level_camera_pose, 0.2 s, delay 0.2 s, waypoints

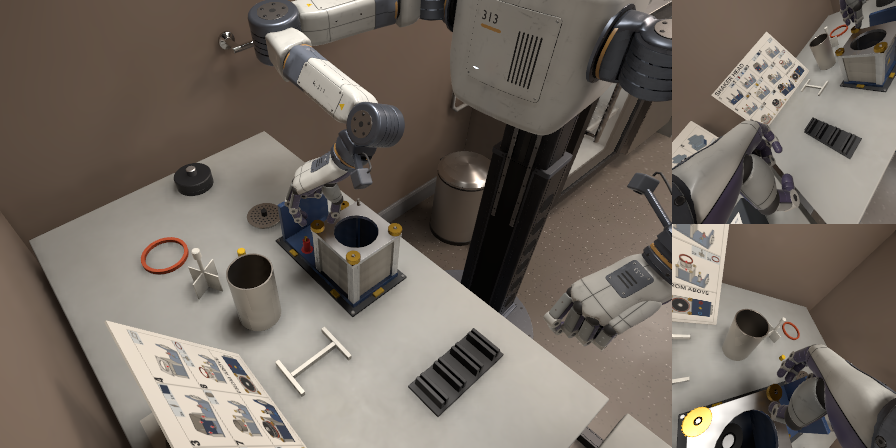R -58 628 636, 0 100 0, -100 0 7, 37, tips 15 21 124, 24 72 125, 6 73 125, -10 40 66, -22 39 59. L 315 580 359, 0 100 0, 97 0 25, 20, tips 17 -23 106, 17 -72 108, 6 -44 74, -10 -40 66, -22 -39 59. Base. Camera 1678, -2 71 70, 100 3 0
R486657409500600500400500507037t500500500i500500500m500500500r500500500l500500500 L579645340500600500597500525020t500500500i500500500m500500500r500500500l500500500 B500500500

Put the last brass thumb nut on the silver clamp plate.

R486654411500600500400500497036l500500499 Lt500500501m500501500r501500499l501501499
